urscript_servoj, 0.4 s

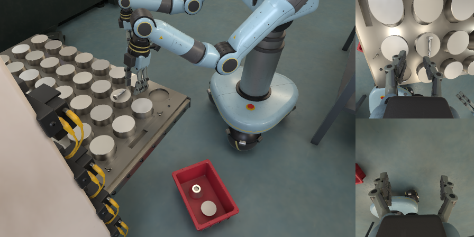R joints 51 0 68 0 -104 0, 629 -241 495, 0 0 -100, 0 -100 0, 104. L joints 54 3 89 1 -112 38, 657 267 631, 25 3 -97, 62 -78 14, 41. Torso joints 146. Camera 652 953 1204, -15 -66 -74, -97 22 -1
servoj([0.8951, -0.0018, 1.1955, -0.0041, -1.8098, 0.0005]) # right
rq_move(0) # right
servoj([0.9392, 0.0488, 1.5499, 0.0148, -1.9494, 0.6682]) # left
rq_move(155) # left
set_torso([0.146])

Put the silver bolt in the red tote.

servoj([0.8958, -0.0014, 1.1940, -0.0027, -1.8101, 0.0006]) # right
servoj([1.1497, 0.0137, 1.1529, -0.0026, -1.9400, 0.7631]) # left
